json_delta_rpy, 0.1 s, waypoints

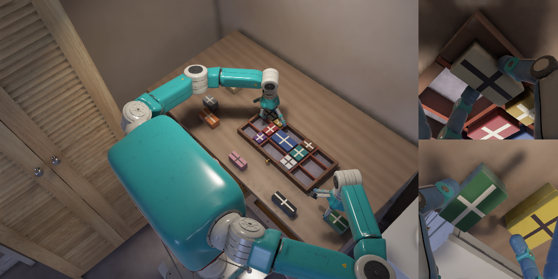R 404 -333 83, 0 0 -100, 100 0 0, 71, tips 0 -43 123, 92 0 112, 0 42 123, -92 0 112. L 558 148 49, 0 0 -100, 100 -1 0, 29, tips 0 21 123, 92 0 112, 0 -21 123, -92 0 112. Base. Camera -121 -517 1261, 27 50 -82, 77 -62 -13

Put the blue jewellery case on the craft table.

{"right": {"position": {"x": 11.6, "y": 38.2, "z": -0.1}, "rotation": {"roll": 0.1, "pitch": 0.2, "yaw": -0.2}, "grip": 0.57, "thumb": {"thumb_x": 0.0, "thumb_y": -0.2, "thumb_z": 0.0}, "index": {"index_x": 2.6, "index_y": 0.0, "index_z": -2.6}, "middle": {"middle_x": 0.0, "middle_y": 0.8, "middle_z": 0.0}, "ring": {"ring_x": -3.3, "ring_y": 0.0, "ring_z": -2.7}}, "left": {"position": {"x": 0.6, "y": 0.5, "z": 10.2}, "rotation": {"roll": -0.1, "pitch": -0.1, "yaw": -0.2}, "grip": 0.11, "thumb": {"thumb_x": 0.0, "thumb_y": -12.9, "thumb_z": -5.8}, "index": {"index_x": -5.6, "index_y": 0.0, "index_z": 4.1}, "middle": {"middle_x": 0.0, "middle_y": 16.8, "middle_z": -7.5}, "ring": {"ring_x": 5.6, "ring_y": 0.0, "ring_z": 4.1}}, "base": {"forward": -0.1, "left": 0.0, "turn_left": 0.0}}
